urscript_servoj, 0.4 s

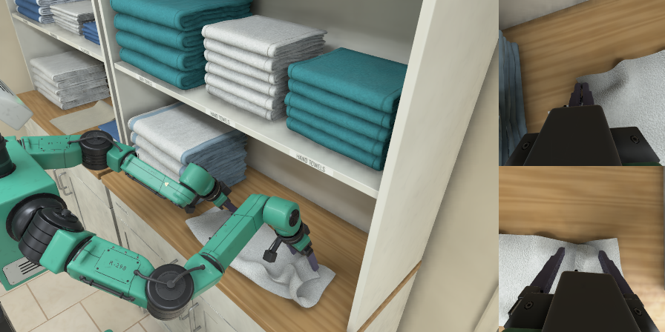R joints 46 58 -36 81 60 -76 15, 581 -438 32, 42 -3 -91, -7 -100 0, 67. L joints 83 -13 -105 59 54 -63 74, 592 -156 19, 58 -8 -81, -21 -98 -5, 3. Torso joints 680. Camera -37 -865 810, 58 60 -55, 72 -69 0
servoj([0.8046, 1.0109, -0.6354, 1.4217, 1.0402, -1.3263, 0.2614]) # right
rq_move(41) # right
servoj([1.4507, -0.2294, -1.8366, 1.0365, 0.9492, -1.1038, 1.2930]) # left
rq_move(246) # left
set_torso([0.680])

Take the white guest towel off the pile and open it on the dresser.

servoj([0.8030, 1.0128, -0.6303, 1.4193, 1.0479, -1.3215, 0.2574]) # right
rq_move(86) # right
servoj([1.4485, -0.2332, -1.8378, 1.0296, 0.9516, -1.1014, 1.2896]) # left
rq_move(242) # left
